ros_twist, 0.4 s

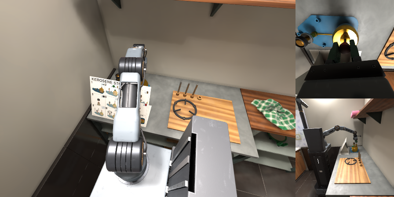R 208 -627 215, 4 -18 -98, -98 -21 0, 28. Base. Head -75 52. Camera -40 93 836, 16 -59 -79, -97 -26 0

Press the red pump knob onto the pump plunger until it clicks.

twist: {linear: {x: 0.000, y: 0.000, z: -0.010}, angular: {x: 0.01, y: 0.00, z: 0.00}}
gripper: {position: 0.042}
cmd_vel: {linear: {x: 0.000, y: 0.000}, angular: {z: 0.000}}
head: {pan: 0.00, tilt: 0.00}
